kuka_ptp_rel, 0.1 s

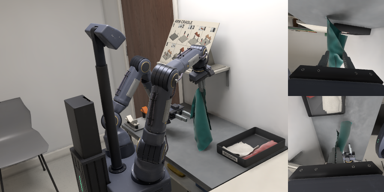R joints -42 15 -18 80 -9 76 112, 467 -82 339, 25 21 -95, -97 -1 -26, 2. L joints -21 44 -38 116 93 85 24, 449 30 143, 21 -97 -14, 98 21 0, 43. Torso joints 430. Base. Camera -540 -1269 913, 46 82 -35, 85 -52 -11

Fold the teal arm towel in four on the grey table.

R: GRIP(1.2)
L: PTP_REL {A1 0.50, A2 -0.61, A3 -0.43, A4 0.11, A5 -0.95, A6 0.43, A7 0.17}
L: GRIP(44.6)
